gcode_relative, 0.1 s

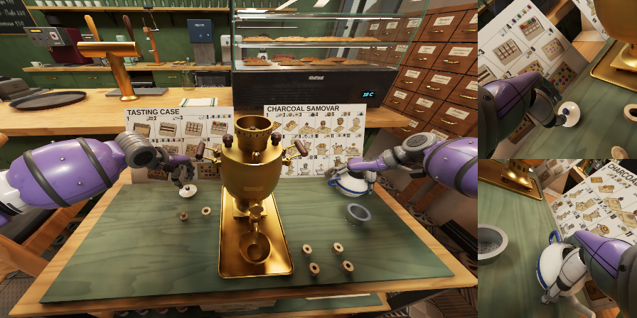R 550 -482 41, 0 0 -100, 70 71 0, 96, tips 15 -12 123, 21 109 122, 4 104 125, -13 103 121. L 621 121 76, 0 0 -100, -89 46 0, 31, tips 15 -24 124, 23 -70 125, 6 -69 125, -10 -40 66. Base. Head -8 37. Camera 195 -12 477, 79 -11 -60, -14 -99 0

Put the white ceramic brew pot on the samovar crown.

T1 G91 G1 X0.0 Y0.0 Z0.0 A0.0 B0.0 C0.0 S85.8
T1 M100 (middle) 0.8 -1.2 0.8
T1 M100 (ring) 0.0 -2.3 0.8
T2 G91 G1 X0.0 Y0.0 Z0.0 A0.0 B0.0 C0.0 S30.7
